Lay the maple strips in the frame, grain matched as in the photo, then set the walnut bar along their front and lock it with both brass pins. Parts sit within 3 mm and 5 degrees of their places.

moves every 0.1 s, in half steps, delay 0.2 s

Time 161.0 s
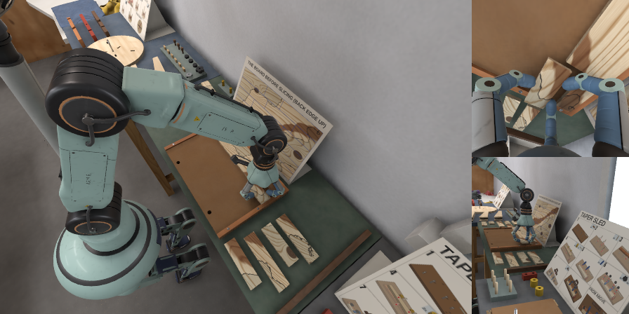C557 R518667326502599489584505555043t500467633i523515632m477515632e445558317

R494504508
hold
R497504503504500502500
R499508501510500507500
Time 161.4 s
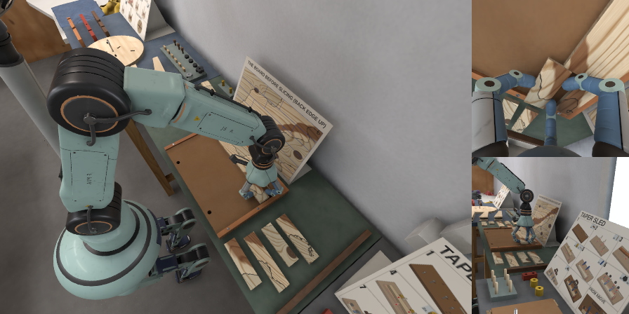C557 R518668327502599489584504555043t500467633i523515631m477515632e445558317

R500510500515500510500i501495500
R500508500511500509500
hold
R499504501
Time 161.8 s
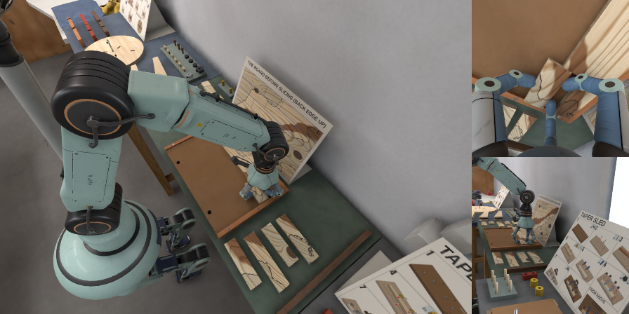C557 R518669327496600498583504555043t500467633i523515632m477515632e447559316

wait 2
R499502501500498500500t500503499i501498500m501498499
R499500501t500499500i501500500m501500500
R499494501502500496500t500498503i502501500m498501500
R499490501504500493500t500496505i504502501m496502502
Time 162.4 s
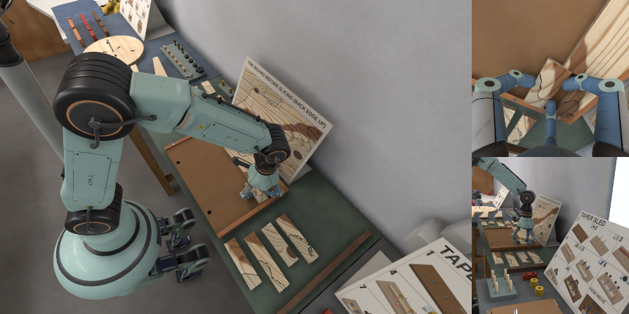C557 R518669327496600499583504556043t500467633i523515632m476515632e447559316

R499488499507500487500t500494507i508504507m492504507
R499488499509500483500t500497504i507503507
R500490500510500485500t500501500
R503494503507500487500t500501499i502500501m498500501
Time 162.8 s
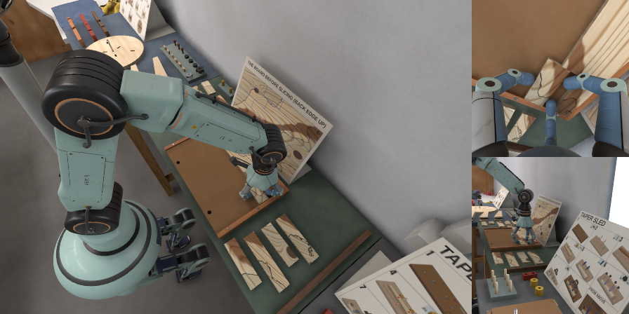C557 R518667327503600503583496556054t500461639i528518635m471518636e442557315

R513498507504500493500t500501499
R520500512t500501499
R524502516t500501499
R525500518i501500500
